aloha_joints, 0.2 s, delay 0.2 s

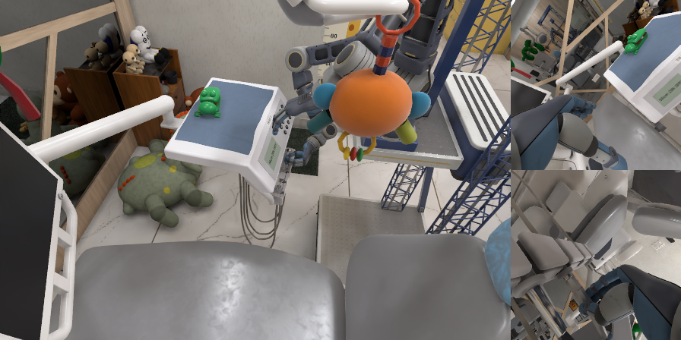R joints 19 107 20 117 -57 -78 -143, 524 73 793, 96 26 -15, -28 94 -19, 9, tips 13 22 104, 18 43 104, 3 42 106, -9 37 100. L joints 51 4 -4 124 50 40 -90, 502 395 1233, 0 0 -100, -100 0 0, 81, tips 13 10 103, 18 -89 104, 3 -89 105, -11 -90 102. Torso joints 691. Camera 502 1034 1752, 11 -68 -73, -99 -17 0
[0.891, 0.062, -0.064, 2.167, 0.868, 0.704, -1.576, 1.00, 0.013, 0.010, 0.103, 0.018, -0.089, 0.104, 0.003, -0.089, 0.105, -0.011, -0.090, 0.102, 0.323, 1.865, 0.346, 2.043, -0.997, -1.353, -2.499, 0.11, 0.013, 0.022, 0.104, 0.018, 0.043, 0.104, 0.003, 0.042, 0.106, -0.009, 0.037, 0.100, 0.691]

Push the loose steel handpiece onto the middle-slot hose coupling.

[0.892, 0.063, -0.064, 2.169, 0.870, 0.703, -1.580, 1.00, 0.013, 0.010, 0.103, 0.018, -0.089, 0.104, 0.003, -0.089, 0.105, -0.011, -0.090, 0.102, 0.323, 1.864, 0.347, 2.045, -0.998, -1.356, -2.503, 0.00, 0.022, 0.076, 0.067, 0.014, 0.010, 0.082, 0.005, 0.024, 0.094, -0.009, 0.034, 0.098, 0.691]
